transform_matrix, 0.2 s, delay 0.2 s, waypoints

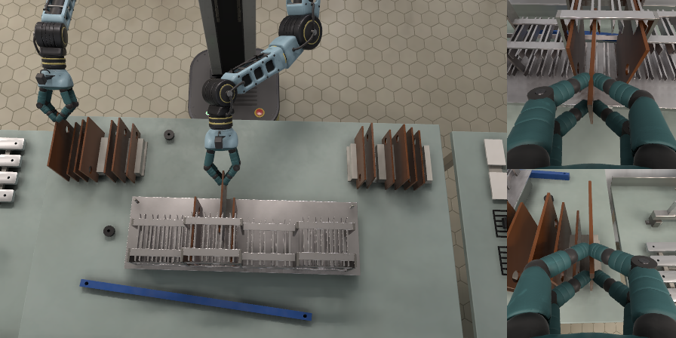R 499 -451 139, 82 -5 -56, -5 -100 2, 0, tips 19 -8 128, 19 4 126, -19 8 128, -19 -8 127. L 690 17 172, 82 1 -57, 0 -100 -2, 0, tips 18 7 130, 19 -7 130, -19 -8 130, -19 7 130. Base. Camera 1012 101 1243, -31 0 -95, 0 100 -1
right matrix: 0.564 -0.045 0.824 0.499 -0.006 -0.999 -0.050 -0.451 0.825 0.023 -0.564 0.139; gripper: 0.000; thumb: 0.019 -0.008 0.128; index: 0.019 0.004 0.126; middle: -0.019 0.008 0.128; ring: -0.019 -0.008 0.127
left matrix: 0.567 0.004 0.824 0.690 -0.013 -1.000 0.014 0.017 0.823 -0.019 -0.567 0.172; gripper: 0.000; thumb: 0.018 0.007 0.130; index: 0.019 -0.007 0.130; middle: -0.019 -0.008 0.130; ring: -0.019 0.007 0.130
base: 0.000 0.000 0.000

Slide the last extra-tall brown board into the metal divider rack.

right matrix: 0.571 -0.045 0.820 0.501 -0.011 -0.999 -0.048 -0.452 0.821 0.018 -0.571 0.130; gripper: 0.012; thumb: 0.019 -0.014 0.131; index: 0.019 0.016 0.132; middle: -0.019 0.015 0.132; ring: -0.019 -0.015 0.131
left matrix: 0.569 -0.021 0.822 0.753 -0.029 -1.000 -0.005 0.015 0.821 -0.021 -0.570 0.170; gripper: 0.001; thumb: 0.018 -0.014 0.118; index: 0.019 0.028 0.103; middle: -0.019 0.028 0.103; ring: -0.019 -0.028 0.103
